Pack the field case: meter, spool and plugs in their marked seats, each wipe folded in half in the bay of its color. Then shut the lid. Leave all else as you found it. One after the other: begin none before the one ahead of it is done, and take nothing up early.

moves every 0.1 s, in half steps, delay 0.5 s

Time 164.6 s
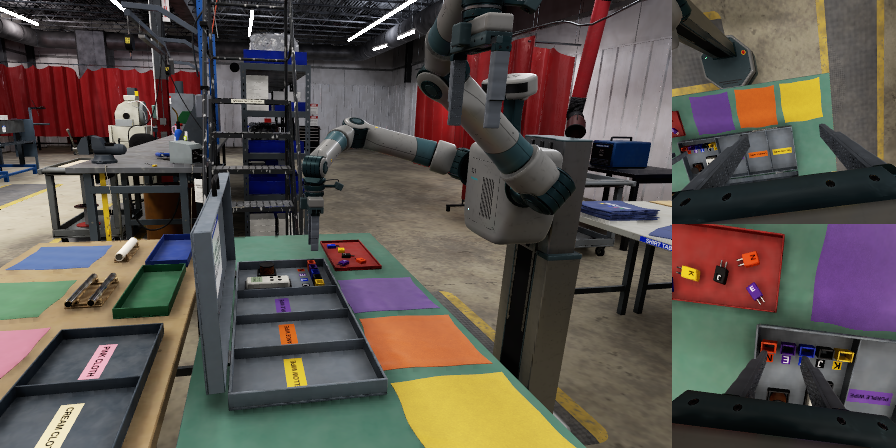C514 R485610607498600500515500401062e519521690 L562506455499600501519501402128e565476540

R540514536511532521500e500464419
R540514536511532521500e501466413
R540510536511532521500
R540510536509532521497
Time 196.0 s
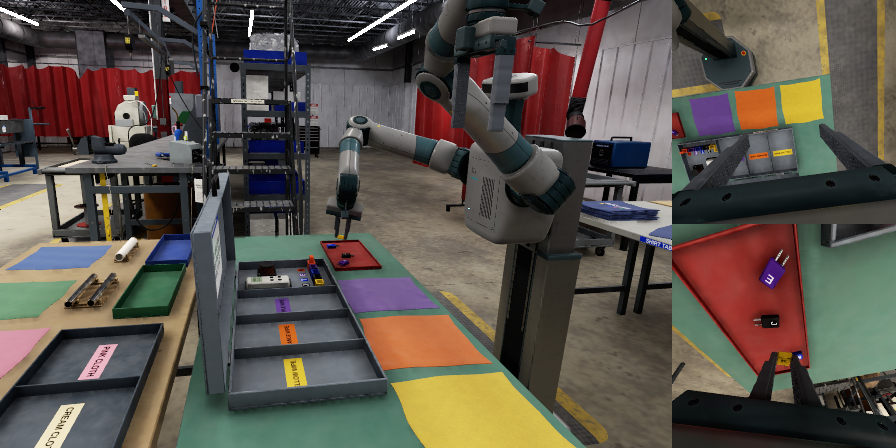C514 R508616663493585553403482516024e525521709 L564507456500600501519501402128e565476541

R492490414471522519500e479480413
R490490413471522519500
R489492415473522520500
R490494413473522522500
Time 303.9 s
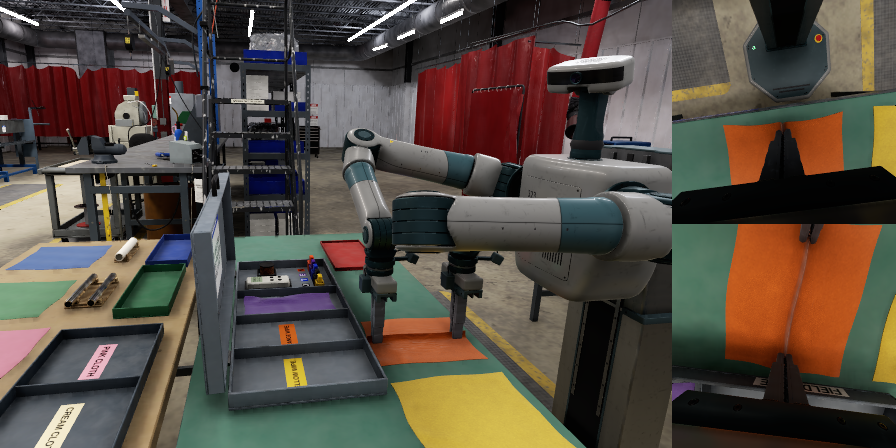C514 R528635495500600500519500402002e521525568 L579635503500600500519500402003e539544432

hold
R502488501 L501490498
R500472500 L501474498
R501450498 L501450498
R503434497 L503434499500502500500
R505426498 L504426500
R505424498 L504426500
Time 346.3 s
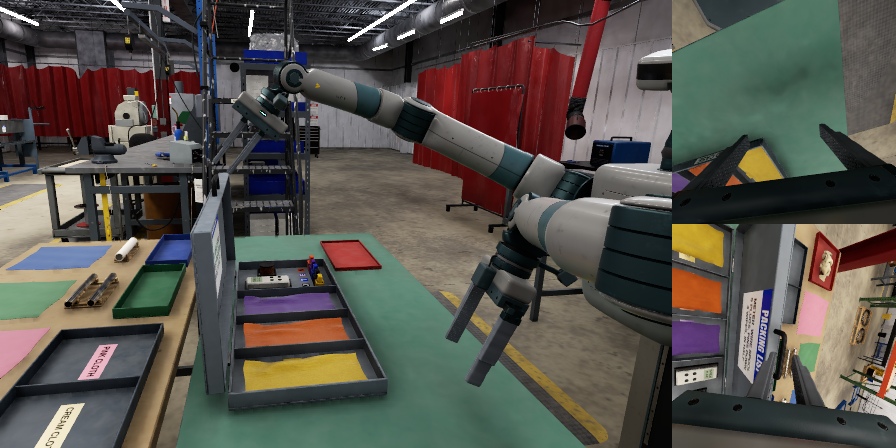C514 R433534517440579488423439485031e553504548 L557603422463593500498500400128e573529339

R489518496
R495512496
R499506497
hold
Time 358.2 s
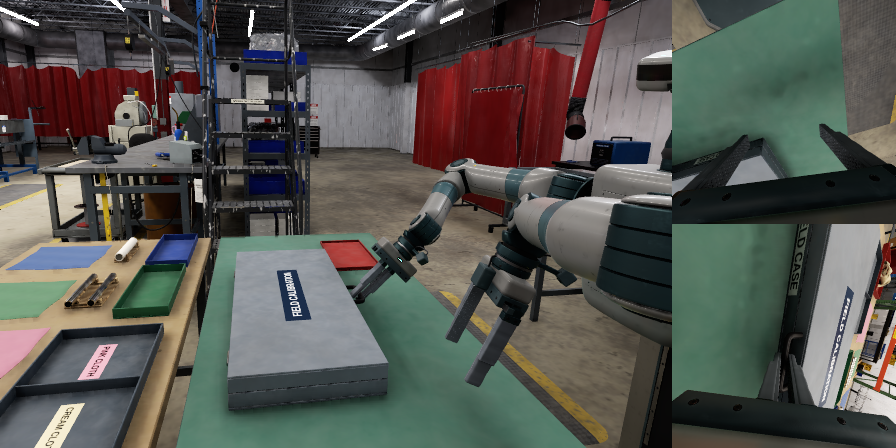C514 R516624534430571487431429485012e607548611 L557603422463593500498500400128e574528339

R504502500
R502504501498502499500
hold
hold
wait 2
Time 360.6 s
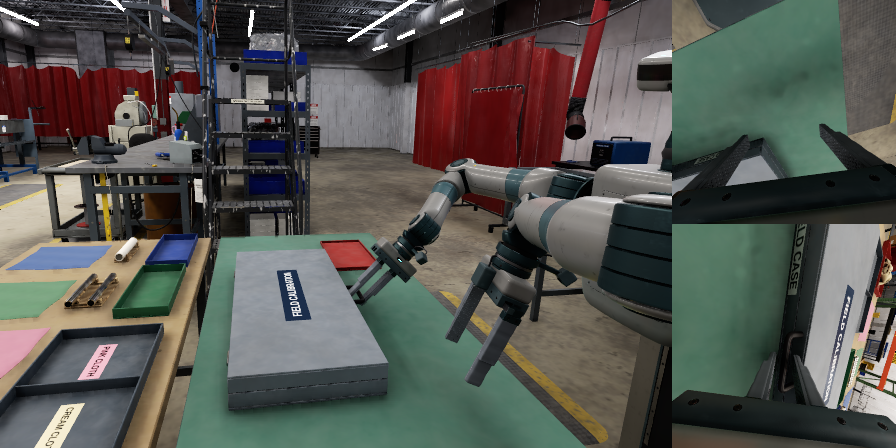C514 R516625535431571487430430487029e607548611 L557603422463593500498500400128e574528339

R542446503503498497530
R535436503502498488500
R527434502503500480530
R519428501505500474500
R517426500506500472522
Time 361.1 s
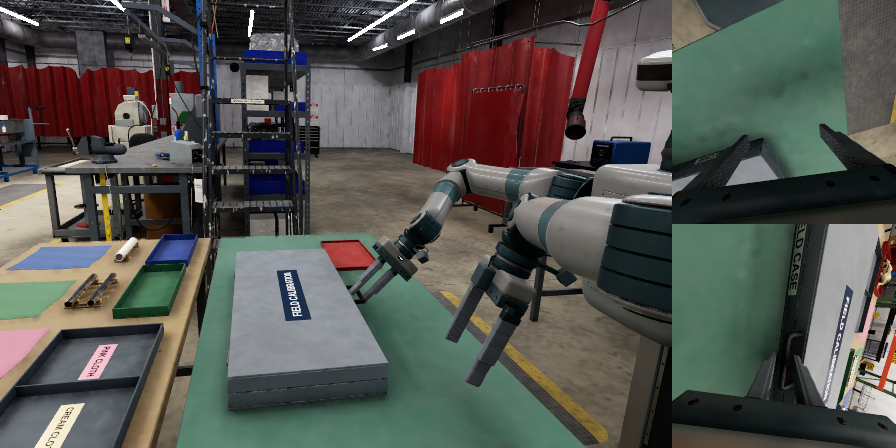C514 R518623535431571487430430487036e609549611 L557603422463593500498500400128e574528339

R516426502506500472500
R514432503505500476511
R510444502504500482500
R506458500503500486500
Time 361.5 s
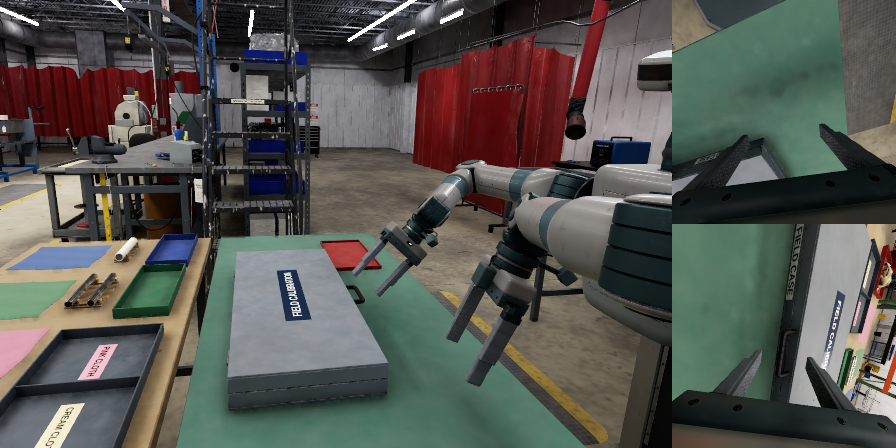C514 R524613536435575488426434486095e615549613 L557603422463593500498500400128e574528339

R505474498
hold
hold
hold
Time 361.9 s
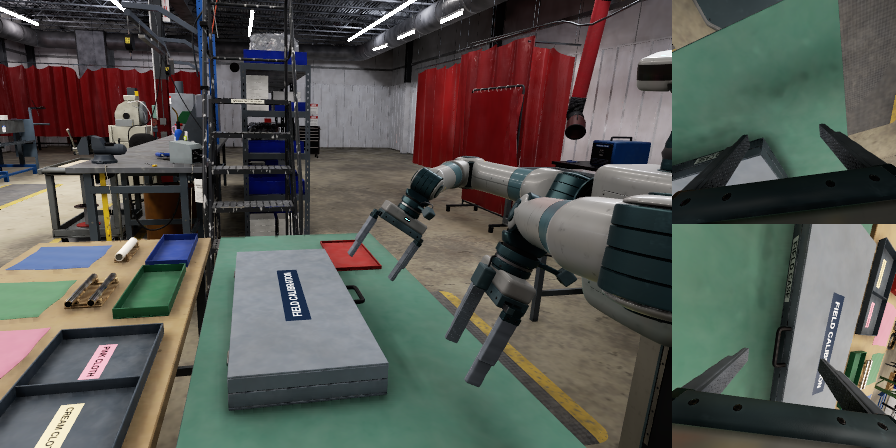C514 R527601536448585490417447484128e611544612 L557603422463593500498500400128e574528339

hold
hold
hold
hold
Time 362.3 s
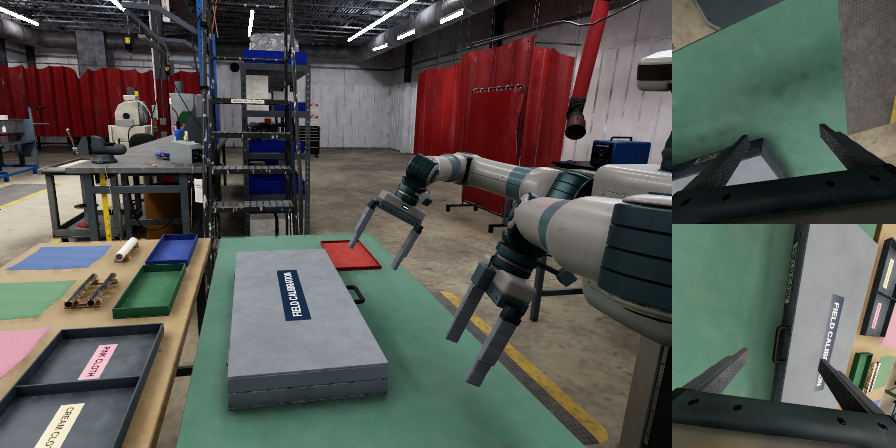C514 R527595536454588491413453483128e608542611 L557603422463593500498500400128e574528339

hold
hold
hold
hold
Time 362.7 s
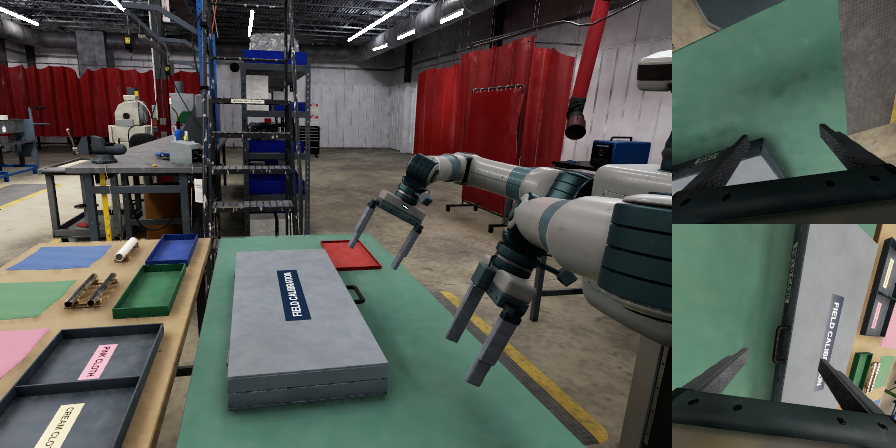C514 R527595536454588491413453483128e608542611 L557603422463593500498500400128e574528339

hold
hold
hold
hold
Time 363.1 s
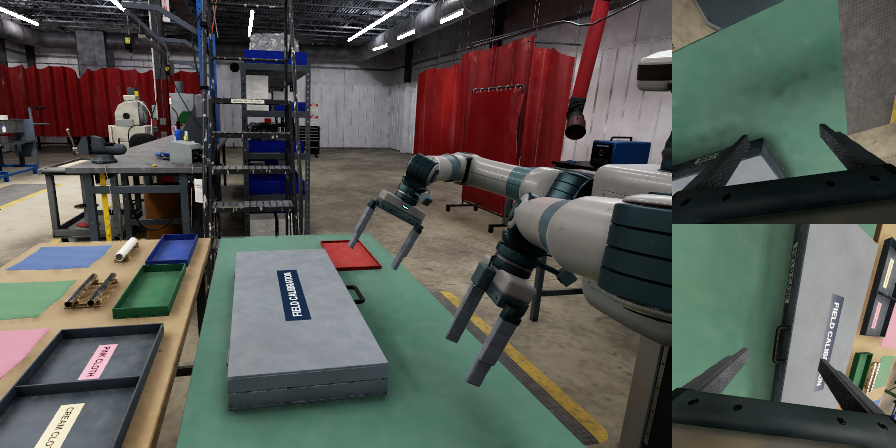C514 R527595536454588491413453483128e608542611 L557603422463593500498500400128e574528339

done
